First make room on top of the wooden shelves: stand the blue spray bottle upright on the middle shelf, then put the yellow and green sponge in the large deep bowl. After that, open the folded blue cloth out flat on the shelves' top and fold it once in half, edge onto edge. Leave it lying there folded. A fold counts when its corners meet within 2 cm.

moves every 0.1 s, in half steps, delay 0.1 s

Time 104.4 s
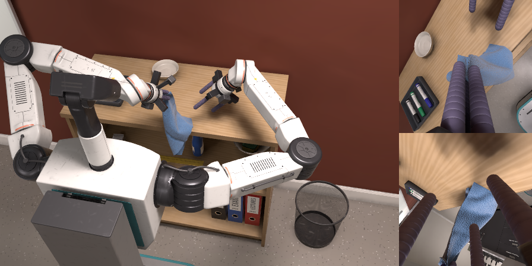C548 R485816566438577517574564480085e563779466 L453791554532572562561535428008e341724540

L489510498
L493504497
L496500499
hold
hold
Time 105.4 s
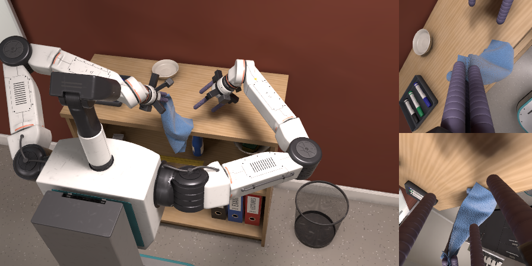C548 R485816566438577517574564480085e563779466 L451793554531572562561535428008e339726540

R487506499500516500476
R481508498500522498500
R477512497498526498461
R476514495498530498500
R476514495500530498485
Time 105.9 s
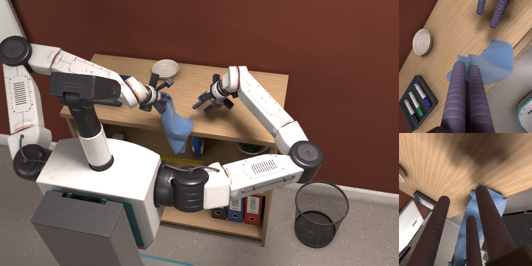C548 R481819566443577527569563466045e564780463 L451793554531572562561535428008e339726540

R477514497500530498500e499512496
R475516497500528498494e496512503
R473518498500522498500e495512507
R469520500500514498500e493514514
R467524501
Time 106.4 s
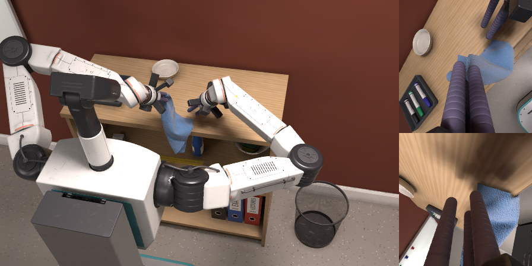C548 R475824565452579540560562449024e564782462 L451793554531572562561535428008e339726540

R467526501500502500500
R471520500
R480512500
R488506501
hold
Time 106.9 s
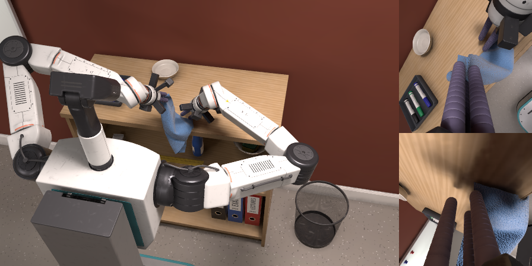C548 R468829566453579540559562448024e562786466 L451793554531572562561535428008e339726540

hold
hold
hold
hold
R500498498
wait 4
R498500498
R498502498
R498502498
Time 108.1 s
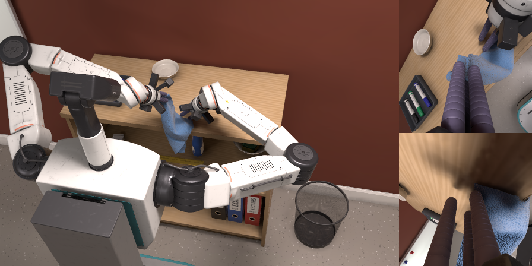C548 R468830566453579540559562448024e562786466 L451793554531572562561535428008e339726540

R500504498
R500504498
R498504498
R498502498
R498504498
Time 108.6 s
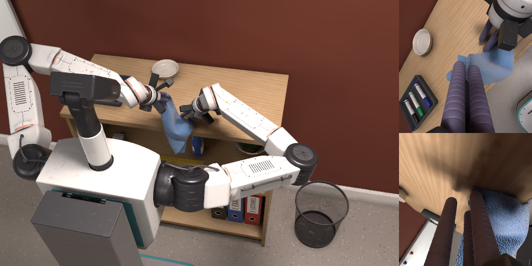C548 R468831566453579540559562448024e562786466 L451793554531572562561535428008e339726540

R498506498
R498498498
hold
hold
hold
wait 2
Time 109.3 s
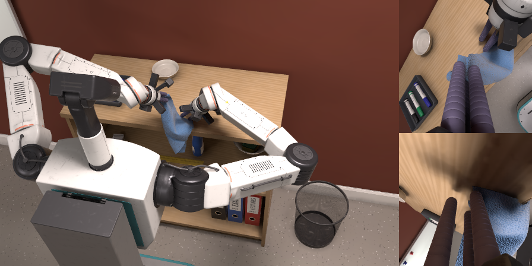C548 R468831566453579540559562448024e562786466 L451793554531572562561535428008e339726540

hold
R500500498
L500504490
R500502498 L500512482500498500500
R505502495 L502520473498498500500
R511502492502500498500 L505526466498498502500
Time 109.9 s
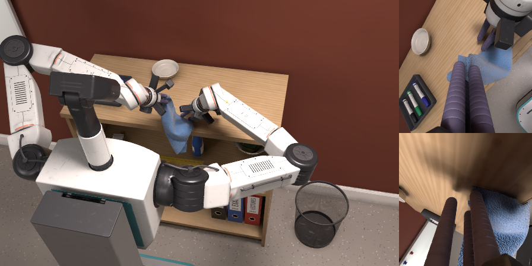C548 R468831566453579540559562448024e562786466 L452795552531572562561535429008e341725540

R518502488 L505528464498498502500
R525502484 L505528464496496501500e534504507
R529502484 L504530469496496501500
R529502484 L503532475496496501500
R531502483 L502534481496496501500
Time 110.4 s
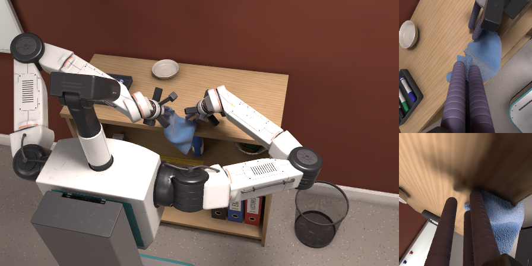C548 R474831563454579541559562449024e564785460 L453803543528574561563533430008e350724541

R533502481 L503534485496496503500
R535500480 L503534487496496503500e530514508
R537500480 L502534489496496501500e526522509
R537502480 L502536491498494500500e525520511
R536502478 L500536492498494500500
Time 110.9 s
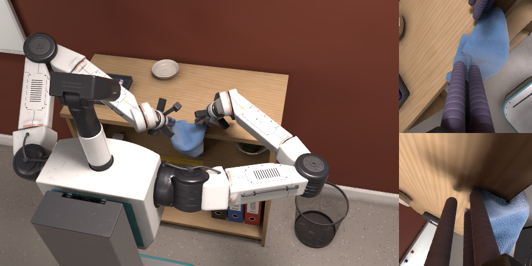C548 R484831558454579541559562449024e568781450 L455813539525577559565532431008e359727543

R536500478 L502534500496494501500
R535500480 L504534507494496501500
R531502483 L505534513494496501500
R526500486 L505532515496496501500e508530511
R524500489 L502524512496496501500e506528509
